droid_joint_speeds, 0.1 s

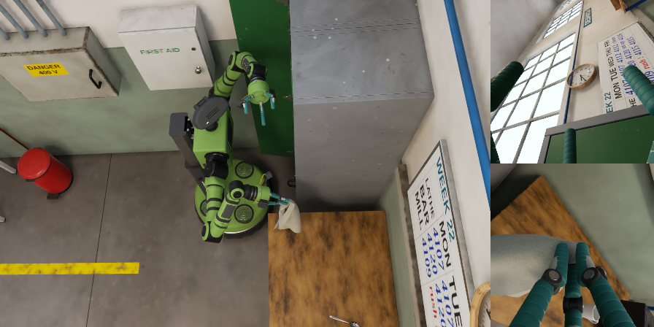R joints 131 94 -73 127 -95 89 -55, 404 -408 381, 88 -8 -47, 47 -3 88, 9. L joints 152 6 -90 55 0 30 -124, 329 -195 758, 9 -98 18, 10 -17 -98, 102. Torso joints 691. Camera 445 -985 2159, -11 39 -91, 99 1 -12

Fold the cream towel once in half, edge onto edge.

[0.03, -0.29, 0.10, 0.11, -0.18, 0.27, 0.42, 0.95, 0.01, -0.02, 0.00, -0.01, 0.00, 0.00, 0.01, 0.00, 0.000]
